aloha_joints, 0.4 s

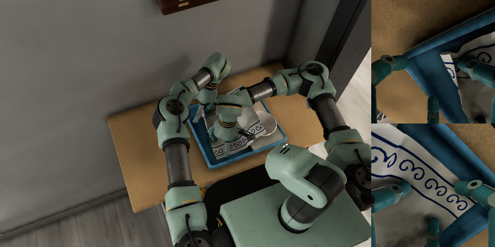R joints 88 20 -92 114 -127 107 140, 405 -33 23, 0 0 -100, -17 98 0, 65, tips 0 -42 146, 34 20 146, -34 20 146. L joints 97 -5 -109 56 -122 116 -69, 571 15 37, 0 33 -94, 1 -94 -33, 73, tips 0 44 146, 39 -22 147, -39 -22 146. Torso joints 255. Base. Camera -74 246 1006, 53 -15 -84, -35 -94 -5
[1.688, -0.095, -1.905, 0.977, -2.124, 2.018, -1.204, 0.51, 0.000, 0.044, 0.146, 0.039, -0.022, 0.147, -0.039, -0.022, 0.146, 1.542, 0.350, -1.601, 1.997, -2.210, 1.870, 2.449, 0.45, 0.000, -0.042, 0.146, 0.034, 0.020, 0.146, -0.034, 0.020, 0.146, 0.255, 0.000, 0.000, 0.000]

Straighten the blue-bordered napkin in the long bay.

[1.681, -0.105, -1.912, 0.965, -2.124, 2.018, -1.209, 0.57, 0.000, 0.056, 0.146, 0.039, -0.022, 0.147, -0.039, -0.022, 0.147, 1.533, 0.347, -1.607, 1.991, -2.216, 1.865, 2.449, 0.53, 0.000, -0.043, 0.147, 0.040, 0.023, 0.147, -0.041, 0.024, 0.147, 0.255, 0.000, 0.000, 0.001]
